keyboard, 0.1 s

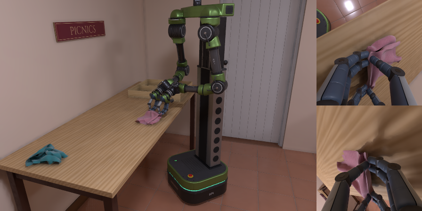R -78 683 1790, -34 89 -32, 69 46 55, 0, tips 0 -8 145, 12 5 146, -12 4 147. L -4 676 1698, -35 88 -32, -71 -47 -52, 0, tips 0 9 144, 12 -8 145, -12 -6 146. Base. Camera 726, -1 34 94, 100 3 0

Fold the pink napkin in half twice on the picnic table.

R> d4 f1 w2 j1 L> d3 f3 w2 j1
